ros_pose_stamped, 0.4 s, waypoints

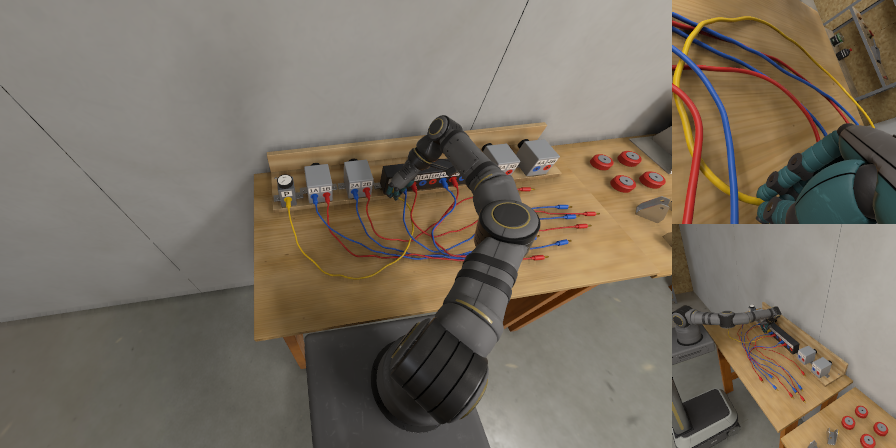R 536 -111 907, 20 0 -98, -40 91 -8, 0, tips 15 35 104, 21 45 106, 6 46 106. Base. Head -9 55. Camera 6 147 1553, 57 -9 -82, -15 -99 0
pose: {position: {x: 0.5362, y: -0.1111, z: 0.9065}, orientation: {x: -0.208, y: 0.973, z: -0.021, w: 0.098}}
gripper: {position: 0.0000}
thumb: {thumb_x: 0.0146, thumb_y: 0.0349, thumb_z: 0.1040}
index: {index_x: 0.0213, index_y: 0.0453, index_z: 0.1064}
middle: {middle_x: 0.0058, middle_y: 0.0462, middle_z: 0.1059}
base: {forward: 0.0000, left: 0.0000, turn_left: 0.000}
head: {pan: -0.151, tilt: 0.958}

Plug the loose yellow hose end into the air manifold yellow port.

pose: {position: {x: 0.5494, y: -0.1101, z: 0.9049}, orientation: {x: -0.204, y: 0.973, z: -0.022, w: 0.104}}
thumb: {thumb_x: 0.0172, thumb_y: 0.0659, thumb_z: 0.0850}
index: {index_x: 0.0141, index_y: 0.0242, index_z: 0.0964}
middle: {middle_x: 0.0035, middle_y: 0.0272, middle_z: 0.0950}
base: {forward: 0.0001, left: 0.0000, turn_left: 0.000}
head: {pan: -0.150, tilt: 0.958}
